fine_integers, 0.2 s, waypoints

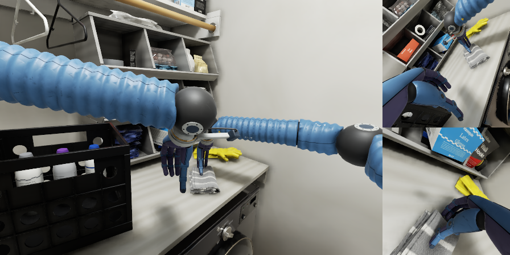R 851 126 22, -22 -1 -98, 98 1 -22, 59, tips 15 5 143, 23 78 142, 6 78 142, -11 79 137. L 489 205 173, 8 3 -100, -93 -37 -9, 58, tips 15 -5 144, 23 -77 142, 6 -78 142, -11 -78 137. Camera 26 175 432, 97 1 -24, 2 -100 5
85090,12594,2193,-20933,-21210,2387,5854,1500,452,14347,2270,7774,14185,569,7836,14229,-1061,7854,13726,48927,20467,17318,-25402,17245,-766,5783,1504,-471,14363,2259,-7742,14208,626,-7765,14170,-1075,-7848,13733

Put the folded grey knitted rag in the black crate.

84496,12609,2193,-20709,-20993,2704,4553,1505,1187,14369,2270,7037,14201,566,7111,14175,-1059,7087,13731,48949,20515,17318,-25502,17114,-739,5770,1509,-503,14307,2255,-7715,14204,623,-7769,14166,-1072,-7862,13736
